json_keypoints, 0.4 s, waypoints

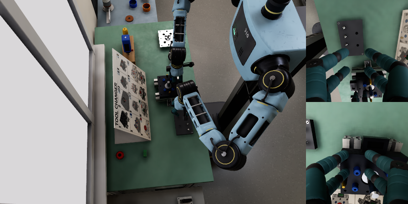R 334 -89 925, 1 1 -100, -10 99 1, 26, tips 19 -21 131, 19 21 131, -19 21 131, -19 -21 131. L 333 145 1017, 0 0 -100, 100 -8 0, 26, tips 19 21 131, 19 -21 131, -19 -21 131, -19 21 131. Base. Camera 482 577 2106, -1 -41 -91, -100 8 -2
{"right": {"points": [332.9, -91.0, 1044.6, 336.1, -112.1, 924.3, 331.4, -66.6, 924.9], "thumb": [18.6, -21.1, 131.0], "index": [18.6, 20.9, 131.3], "middle": [-18.6, 21.5, 131.0], "ring": [-18.6, -21.4, 130.9]}, "left": {"points": [333.1, 144.9, 1136.7, 355.9, 143.2, 1016.7, 310.2, 146.8, 1016.7], "thumb": [18.6, 20.9, 131.2], "index": [18.6, -21.1, 131.0], "middle": [-18.6, -20.9, 130.7], "ring": [-18.6, 21.3, 130.9]}, "base": [0.0, 0.0, 0.000]}

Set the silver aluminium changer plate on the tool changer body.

{"right": {"points": [335.3, -110.8, 1090.6, 338.6, -131.9, 970.4, 333.9, -86.2, 971.0], "thumb": [18.6, -20.7, 131.2], "index": [18.6, 21.1, 131.3], "middle": [-18.6, 21.3, 131.0], "ring": [-18.6, -21.2, 131.2]}, "left": {"points": [333.0, 144.7, 1136.7, 356.1, 143.1, 1016.7, 309.9, 146.7, 1016.8], "thumb": [18.6, 21.1, 130.5], "index": [18.6, -21.2, 130.9], "middle": [-18.6, -21.0, 130.6], "ring": [-18.6, 21.2, 130.7]}, "base": [0.0, -0.1, 0.000]}
